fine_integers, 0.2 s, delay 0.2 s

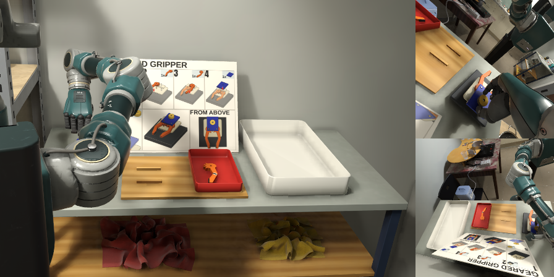R 564 -279 84, 0 0 -100, -96 27 0, 17, tips 15 24 124, 15 71 125, 6 43 74, -10 40 66, -21 39 59. Base. Camera -683 12 656, 80 -44 -41, -46 -89 7
56352,-27941,8374,18964,-25015,52,1747,1550,2436,12418,1483,7054,12495,612,4312,7378,-1012,4036,6592,-2124,3879,5927,0,0,0

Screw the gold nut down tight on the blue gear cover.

56362,-27888,8385,18946,-25020,81,1149,1450,2836,12418,1490,6532,12500,574,4355,7360,-1017,4042,6538,-2092,3882,5928,10,0,2
